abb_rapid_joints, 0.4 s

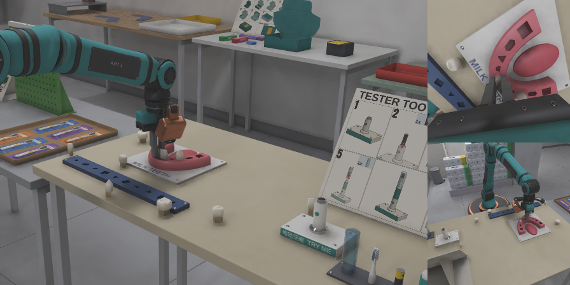R joints -23 16 91 0 72 112, 754 290 848, 0 0 -100, 100 1 0, 12. Camera 93 -993 1404, 52 78 -34, 84 -54 2
MoveAbsJ [-22.7,16.4,91.1,0.0,72.3,112.2], vmax, fine, tool0;
g_MoveTo 11.7;

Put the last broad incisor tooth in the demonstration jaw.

MoveAbsJ [-22.7,16.4,91.0,0.0,72.4,112.2], vmax, fine, tool0;
g_MoveTo 26.7;
